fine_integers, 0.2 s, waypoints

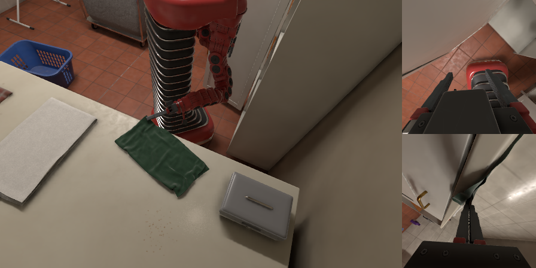R -363 -434 920, -99 -9 -10, -4 -51 86, 2. L 407 168 697, 0 0 -100, 0 -100 0, 80. Camera -451 -1032 1750, 29 45 -84, 92 -38 12
-36251,-43434,91986,16998,-8809,-14595,175,40693,16850,69700,-31397,1,27,8000

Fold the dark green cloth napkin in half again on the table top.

-35418,-44038,91705,15487,-10389,-13096,285,40686,16844,69703,-31404,-1,32,8000
